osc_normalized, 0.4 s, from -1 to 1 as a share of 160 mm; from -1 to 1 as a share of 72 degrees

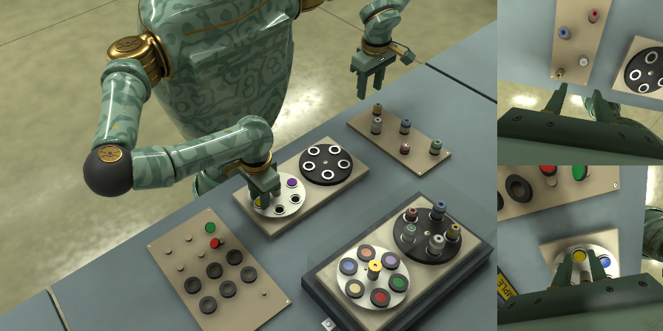R 367 -138 902, 0 0 -100, -100 0 0, 30. L 317 261 985, -1 0 -100, 0 -100 0, 47. Camera 936 -494 1764, -58 34 -74, 58 81 -8

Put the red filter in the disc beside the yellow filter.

[0.007, -0.056, 0.188, 0.020, -0.002, -0.015, 0.46, 0.000, 0.000, 0.000, 0.000, 0.000, 0.000, 0.14]
